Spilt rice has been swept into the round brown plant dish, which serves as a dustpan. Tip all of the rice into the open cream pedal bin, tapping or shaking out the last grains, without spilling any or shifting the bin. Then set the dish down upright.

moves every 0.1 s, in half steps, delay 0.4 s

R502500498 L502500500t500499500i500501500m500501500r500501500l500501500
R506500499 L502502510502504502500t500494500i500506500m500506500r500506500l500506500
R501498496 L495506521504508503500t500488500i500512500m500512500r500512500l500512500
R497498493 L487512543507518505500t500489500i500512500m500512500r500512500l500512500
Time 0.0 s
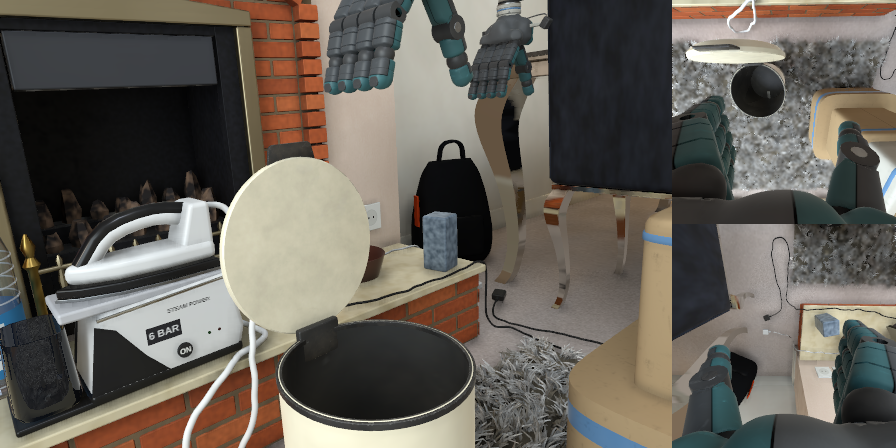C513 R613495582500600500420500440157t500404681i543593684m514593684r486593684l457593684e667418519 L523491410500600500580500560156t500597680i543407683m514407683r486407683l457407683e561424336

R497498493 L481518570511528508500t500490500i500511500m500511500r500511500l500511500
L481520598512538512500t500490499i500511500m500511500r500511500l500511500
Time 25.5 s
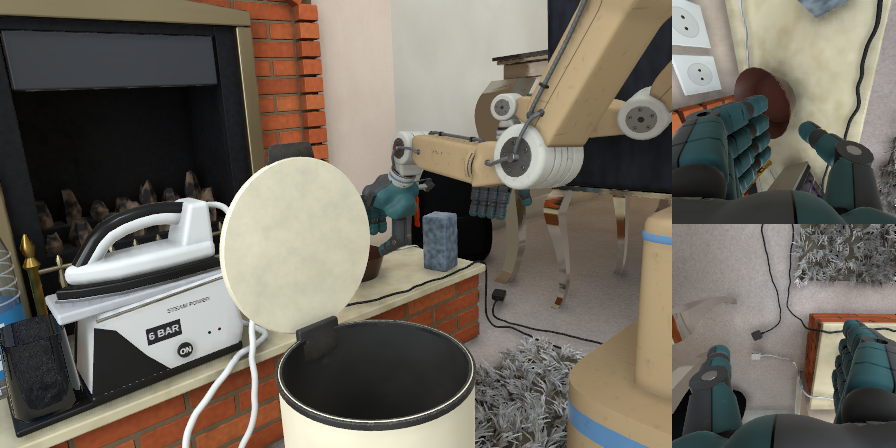C513 R614574582500600500420500440157t500404681i543593684m514593684r486593684l457593684e672516523 L518578539471585545547553430043t500536680i543467683m514467683r486467683l457467683e574525434

hold
hold
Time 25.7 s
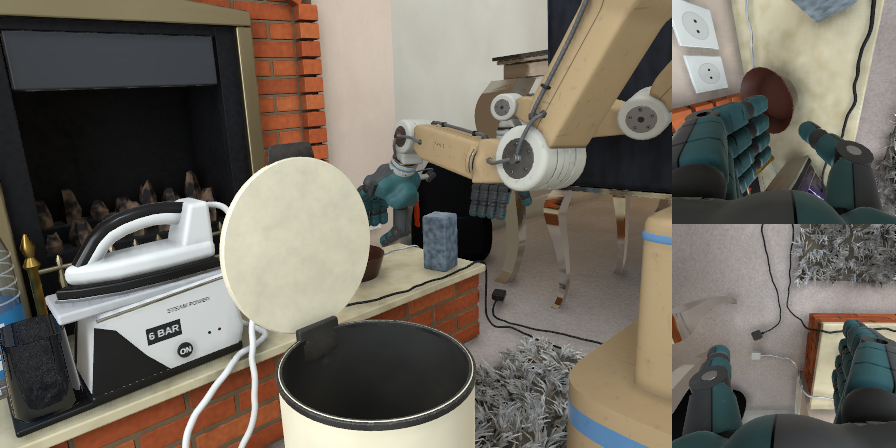C513 R614574582500600500420500440157t500404681i543593684m514593684r486593684l457593684e672516523 L519573537471585544547553430043t500536680i543467683m514467683r486467683l457467683e575525434

L500500500
L500498502
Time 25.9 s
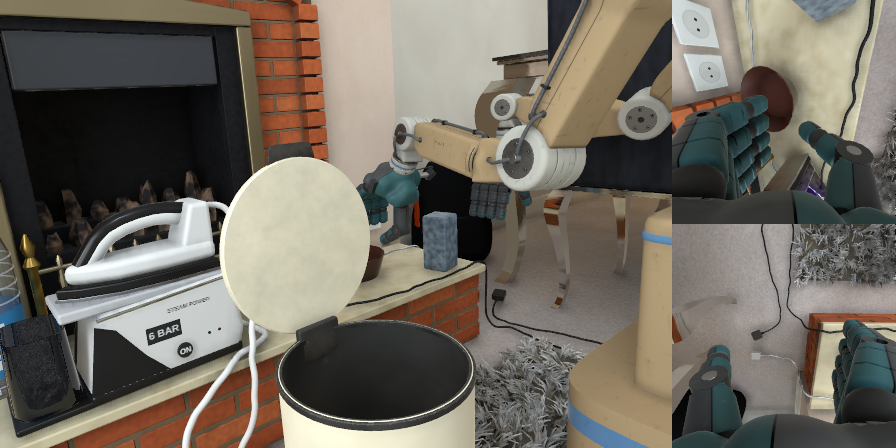C513 R614574582500600500420500440157t500404681i543593684m514593684r486593684l457593684e672516523 L519573537470585544548553430043t500536680i543467683m514467683r486467683l457467683e575525434

hold
hold
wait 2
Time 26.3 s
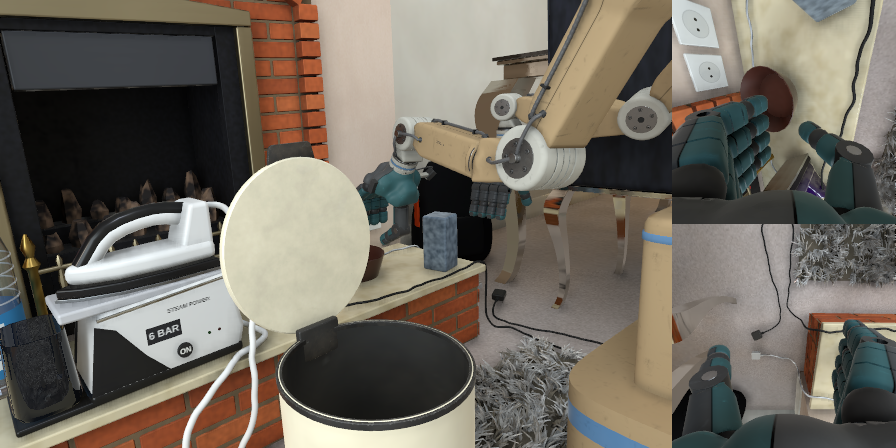C513 R614574582500600500420500440157t500404681i543593684m514593684r486593684l457593684e672516523 L519573537471585544548553430043t500536680i543467683m514467683r486467683l457467683e575525434

hold
hold
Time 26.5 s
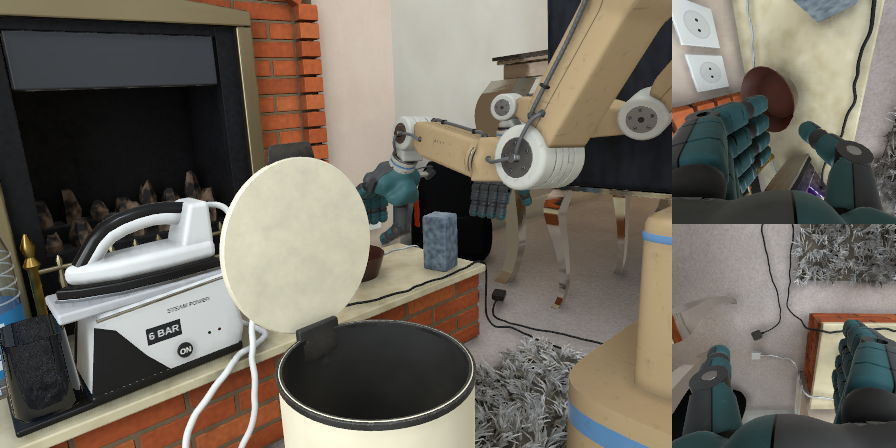C513 R614574582500600500420500440157t500404681i543593684m514593684r486593684l457593684e672516523 L519573538471585544548553430043t500536680i543467683m514467683r486467683l457467683e575525434

hold
hold
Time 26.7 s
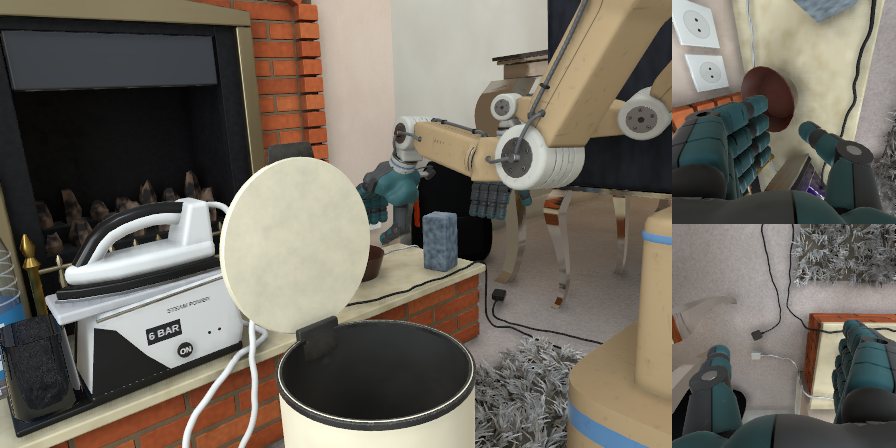C513 R614574582500600500420500440157t500404681i543593684m514593684r486593684l457593684e672516523 L519573538471585544548553430043t500536680i543467683m514467683r486467683l457467683e575525434

hold
hold
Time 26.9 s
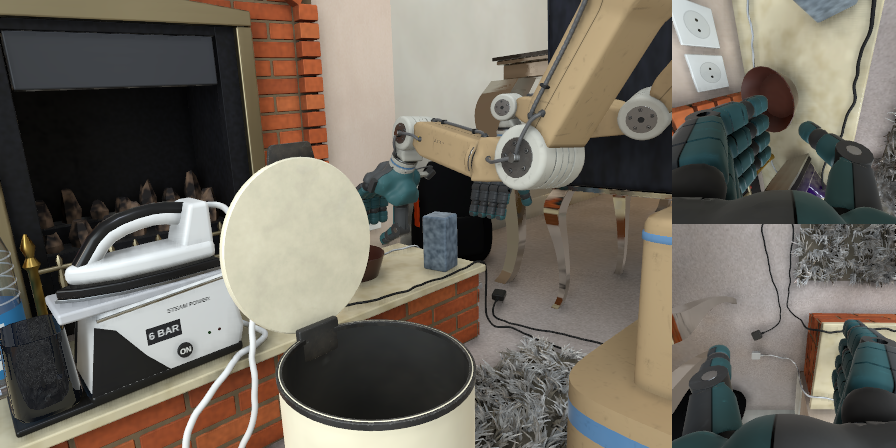C513 R614574582500600500420500440157t500404681i543593684m514593684r486593684l457593684e672516523 L519573538471585544548553430043t500536680i543467683m514467683r486467683l457467683e575525434

hold
hold
